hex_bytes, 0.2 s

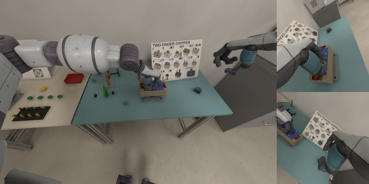R 382 260 347, 1 100 0, -26 0 97, 13, tips 24 34 133, 26 82 135, 9 54 93. L 74 428 393, 0 100 2, -88 1 -48, 17, tips 22 -39 153, 34 -76 155, 9 -77 154. Base. Head 11 51. Camera 560, 0 77 63, 100 0 0

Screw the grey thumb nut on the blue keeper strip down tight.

800800800800800800E1F8008008008008008008008008007FE8028047FE821B0AFAE800800800800800800800800800800800800800800
